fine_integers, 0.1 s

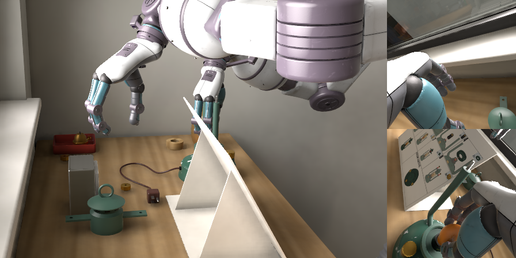R 509 -279 141, 0 0 -100, 54 84 0, 29, tips 22 32 153, 34 81 154, 9 82 154. L 750 74 272, 0 0 -100, -76 -65 0, 61, tips 21 -17 153, 33 -99 155, 9 -99 154. Base. Camera 724 1145 598, -11 -95 -30, -99 11 3
50911,-27879,14147,-8763,-30139,45,2947,2171,3168,15310,3398,8080,15414,860,8229,15430,74954,7433,27242,28492,-13204,-13,6134,2113,-1711,15298,3337,-9906,15451,933,-9864,15395,0,0,0

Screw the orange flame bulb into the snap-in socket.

50865,-27787,14147,-13984,-28094,36,1472,2420,5921,14500,3247,6915,15097,805,6889,14939,74918,7456,27236,28492,-13204,-14,6172,2121,-1698,15298,3334,-9898,15442,931,-9858,15389,-3,5,0
